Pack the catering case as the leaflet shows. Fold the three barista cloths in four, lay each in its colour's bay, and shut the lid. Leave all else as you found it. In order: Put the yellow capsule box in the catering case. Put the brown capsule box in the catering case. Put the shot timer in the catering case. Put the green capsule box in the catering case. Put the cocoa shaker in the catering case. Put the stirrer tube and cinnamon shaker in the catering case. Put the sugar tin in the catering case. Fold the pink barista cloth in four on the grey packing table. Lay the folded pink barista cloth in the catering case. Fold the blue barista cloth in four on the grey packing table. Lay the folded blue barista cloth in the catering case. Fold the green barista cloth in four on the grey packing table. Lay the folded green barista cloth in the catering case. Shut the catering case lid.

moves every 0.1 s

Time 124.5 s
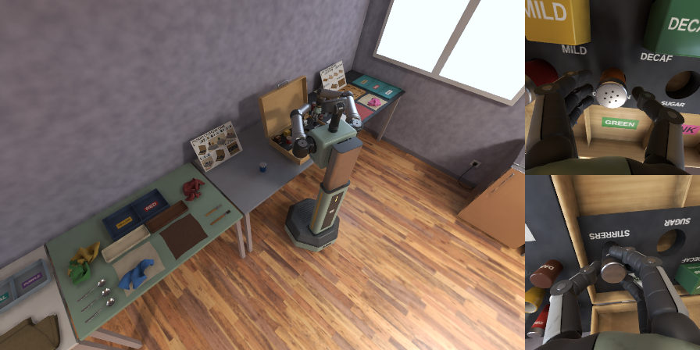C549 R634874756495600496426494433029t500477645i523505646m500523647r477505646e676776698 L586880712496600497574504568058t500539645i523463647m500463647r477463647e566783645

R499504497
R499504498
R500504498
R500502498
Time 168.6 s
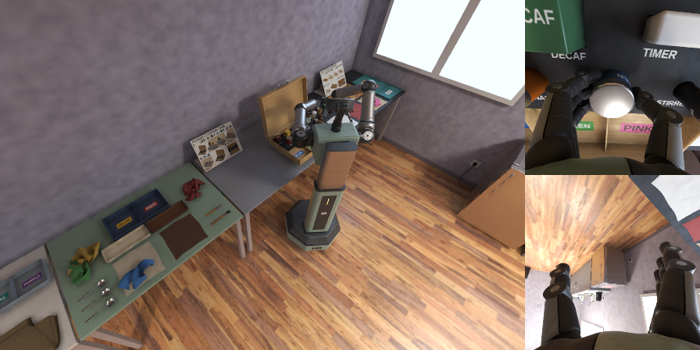C549 R696826700557582493511500599126t500424645i523574647m500574647r477574647e692728652 L610884735501600500574500567055t500536645i523476647m500464647r477471647e577785670

Lt500501500i500499500m500499500r500499500
Li500499500m500499500r500499500
Lt500502500i500497500m500497500r500497500
Lt500506500i500490500m500494500r500491500
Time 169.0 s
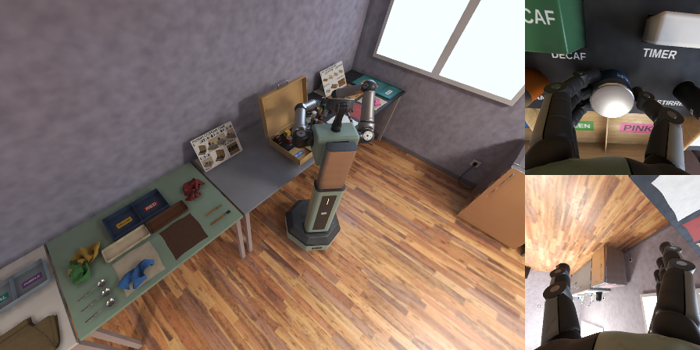C549 R696826700557582493511500599126t500424645i523574647m500574647r477574647e692728652 L610884735501600500574500567058t500538645i523474647m500462647r477469647e577785670

Lt500511500i500481500m500491500r500487500
Lt500512500i500481500m500489500r500486500
Lt500508500m500493500
Lt500503500m500497500
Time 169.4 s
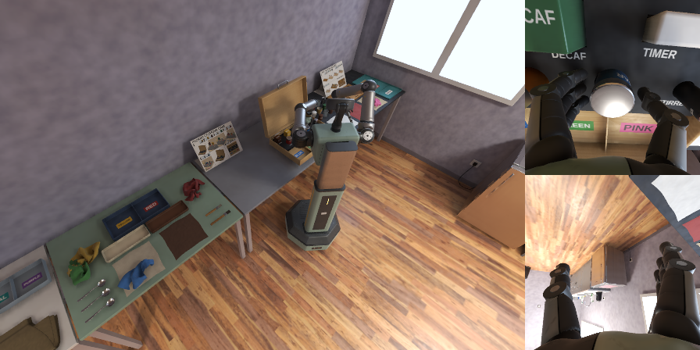C549 R696826700557582493511500599126t500424645i523574647m500574647r477574647e692728652 L610884735501600500574500567078t500548645i523455647m500452647r477455647e577785670

Li500498500
Lm500502500
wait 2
L499490498i500499500
L499480498t500501500m500499500r500499500
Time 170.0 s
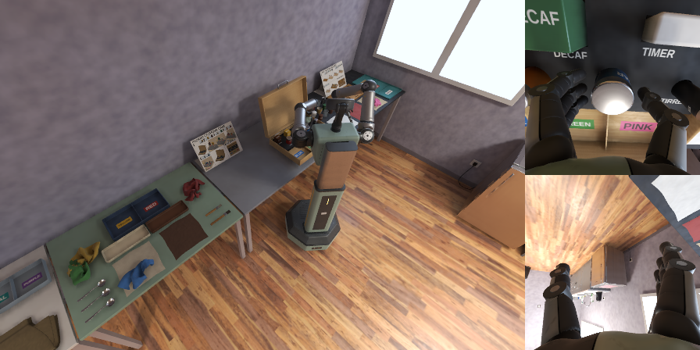C549 R696826700557582493511500599126t500424645i523574647m500574647r477574647e692728652 L609881735501600500574500567077t500548645i523454647m500454647r477454647e577784670

L499467497
L498460496500500501500t500502500i500498500m500498500r500498500
L497459495502501502500t500502500i500498500m500498500r500498500
L498462491504502502500
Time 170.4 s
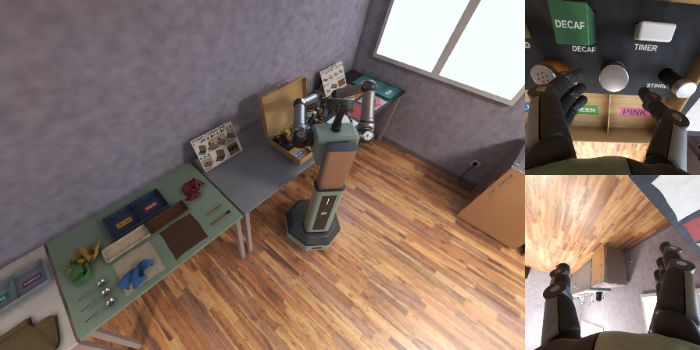C549 R696826700557582493511500599126t500424645i523574647m500574647r477574647e692728652 L609865733499600503575499566080t500549645i523452647m500452647r477452647e574773669

L496466488507504504500t500504500i500496500m500496500r500496500
L494468485509507507500t500501500i500498500m500499500r500498500
L494469481511508508500t500504500i500496500m500496500r500496500
L494470478511508508500t500501500i500499500m500499500r500499500
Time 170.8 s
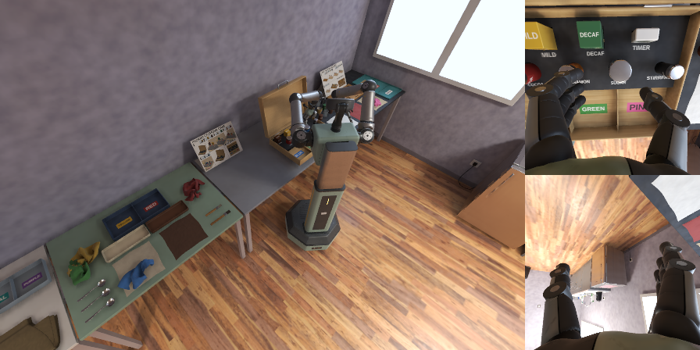C549 R696826700557582493511500599126t500424645i523574647m500574647r477574647e692728652 L607851727490598518581498558085t500552645i523449647m500450647r477449647e564760666

L494471478511507508500t500505500i500496500m500496500r500496500
L494472480511507508500t500501500i500499500m500499500r500499500e494470486
L492472483511507508500t500504500i500496500m500496500r500496500e496470484
L489471485512506507500t500501500i500499500m500499500r500499500e495472484
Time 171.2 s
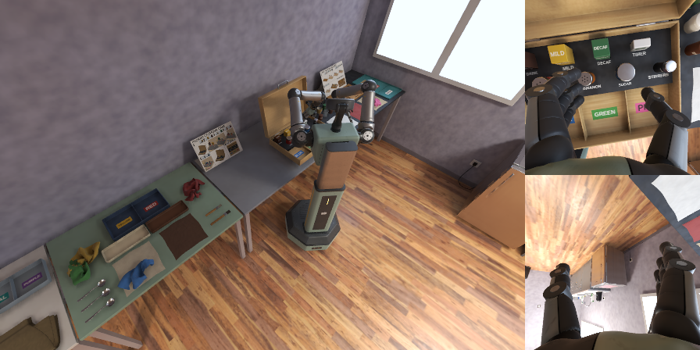C549 R696826700557582493511500599126t500424645i523574647m500574647r477574647e692728653 L604839720481591536587499549090t500554645i523447647m500447647r477447647e560746659

L486470489513505506500t500505500i500496500m500496500r500496500e495469480
L483467493513505506500t500502500i500499500m500499500r500499500e495469478
L481466496513504506500t500505500i500496500m500496500r500496500e492476480
L481466498514503505500t500501500i500499500m500499500r500499500e490480482
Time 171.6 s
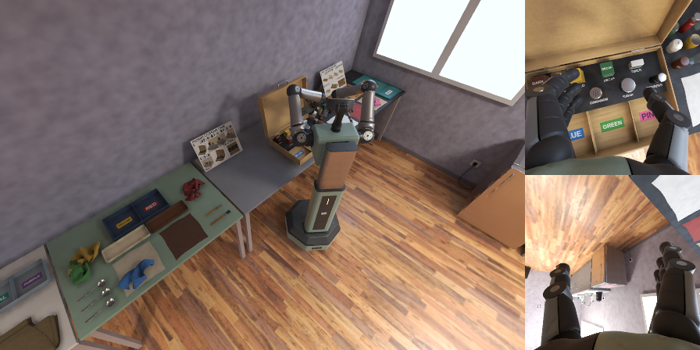C549 R696826700557582493511500599126t500424645i523574647m500574647r477574647e692728653 L596824718476580555591498542096t500557645i523444647m500444647r477444647e556733650

L481468499514503505500t500504500i500496500m500496500r500496500
L481468500515504506500t500501500i500499500m500499500r500499500
L482466500515504506500t500505500i500496500m500496500r500496500
L482464500514504505500t500502500i500499500m500499500r500499500
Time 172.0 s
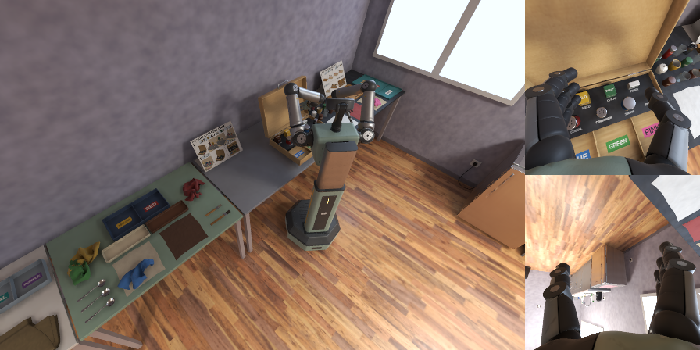C549 R696826700557582493511500599126t500424645i523574647m500574647r477574647e692728653 L588809718474563573593497536101t500560645i523442647m500442647r477442647e551726642

L481465499514503505500t500505500i500496500m500495500r500496500
L480467499515503505500t500501500i500499500m500499500r500499500
L480466499515504505500t500504500i500495500m500495500r500495500e487490481
L480464500515504506500t500501499i500498499m500499499r500498499
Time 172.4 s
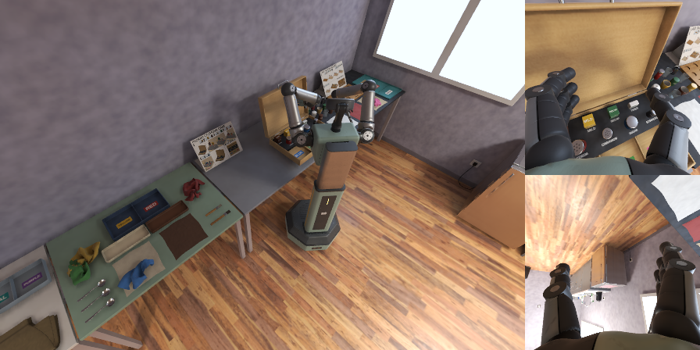C549 R696826700557582493511500599126t500424645i523574647m500574647r477574647e692728653 L579794719475544586595497530107t500563645i523438647m500438647r477438647e545720633

L480465502514503506500t500505499i500495499m500496499r500495499
L480466504514503505500t500502500i500499500m500499500r500499500
L482471503513503504500t500505500i500496500m500495500r500496500
L485477500511503504500t500500501i500501500m500499500r500501500
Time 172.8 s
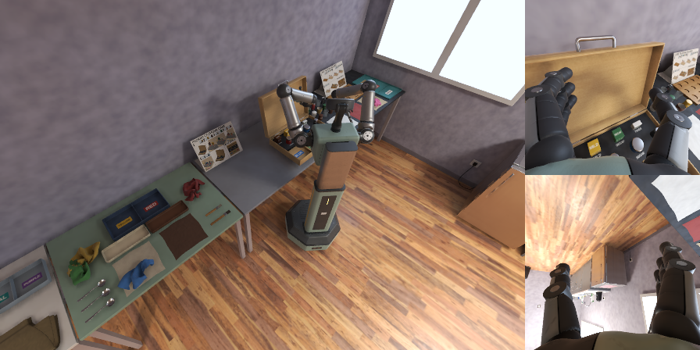C549 R696826700557582493511500599126t500424645i523574647m500574647r477574647e692728653 L571780720477524594597499525115t500567645i523435647m500435647r477435647e537719626

L489482499508502503500t500503500i500497500m500497500r500497500
L493488498506501502500t500505500i500494500m500495500r500494500
L497493499t500508500i500490500m500492500
L500497499i500493500m500493500r500493500
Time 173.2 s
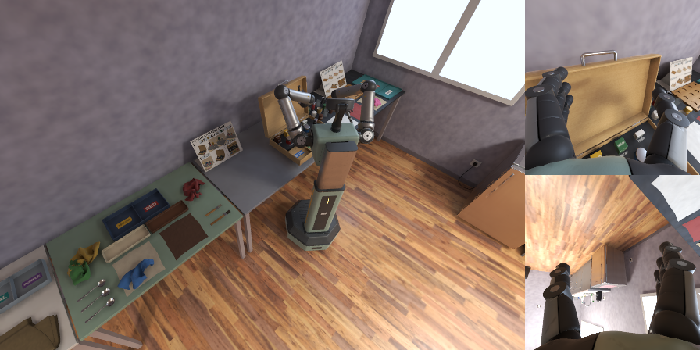C549 R696826700557582493511500599126t500424645i523574647m500574647r477574647e692728653 L568775720477517596597500523126t500573645i523427647m500428647r477429647e533719623

Lt500505500
Lt500502500m500499500
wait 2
L501500499
hold
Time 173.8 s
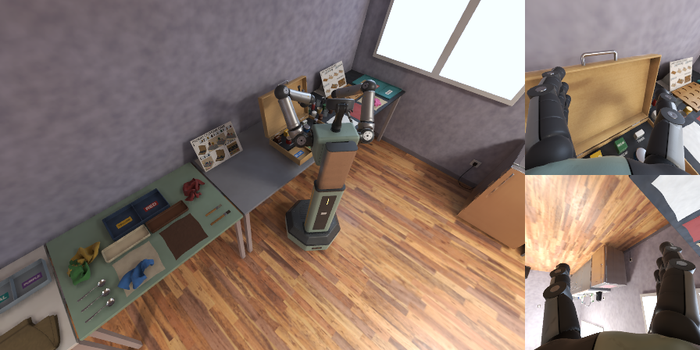C549 R696826700557582493511500599126t500424645i523574647m500574647r477574647e692728653 L569776720477517596597500523126t500576645i523426647m500426647r477426647e533719623

L501499499
L501499499
hold
hold
R500498499 L500498498e500499499
